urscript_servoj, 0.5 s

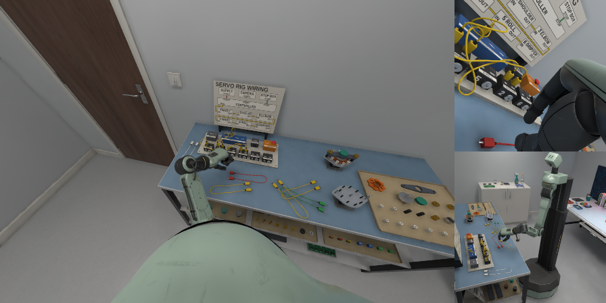R joints -15 9 115 -58 -97 35, 572 -66 114, 2 -45 -89, 66 -66 35, 7, tips 19 37 149, 21 74 150, 8 52 89, -13 49 80. Torso joints 621. Base. Head -8 50. Camera 107 -10 777, 64 -9 -76, -13 -99 0
servoj([-0.2654, 0.1618, 2.0109, -1.0063, -1.6917, 0.6041])
rq_move(240)
set_thumb([0.019, 0.037, 0.149])
set_index([0.021, 0.074, 0.150])
set_middle([0.008, 0.052, 0.089])
set_ring([-0.013, 0.049, 0.080])
set_torso([0.621])
set_base([0.000, 0.000, 0.0000])
set_head([-0.1328, 0.8685])

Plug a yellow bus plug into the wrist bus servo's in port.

servoj([-0.1709, -0.0976, 2.2482, -0.8898, -1.5390, -0.0933])
rq_move(239)
set_index([0.020, 0.075, 0.150])
set_ring([-0.013, 0.049, 0.079])
set_head([-0.1307, 0.8692])
